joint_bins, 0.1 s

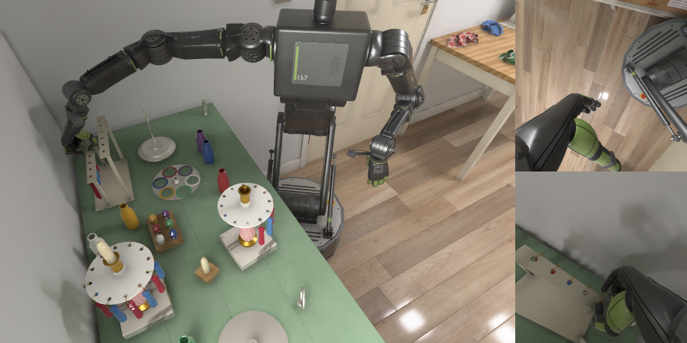R joints 53 87 -68 49 89 -57 24, 318 -773 893, -14 21 -97, 48 -84 -25, 11, tips 17 28 107, 17 66 108, 6 43 74, -10 40 66, -21 39 60. L joints -32 31 -13 126 16 -103 33, 84 267 699, -78 7 -62, -62 -20 76, 96, tips 15 12 123, 21 -106 124, 4 -106 125, -13 -107 122, -28 -104 102. Torso joints 427. Base. Camera 1026 -65 1630, -68 -10 -73, -13 99 -1

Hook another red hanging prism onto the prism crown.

128 128 128 128 128 128 128 31 128 128 128 128 128 128 128 128 128 128 128 128 128 128 128 128 128 128 128 128 128 128 255 128 128 128 128 128 128 128 128 128 128 128 128 128 128 128 128 128 128 128
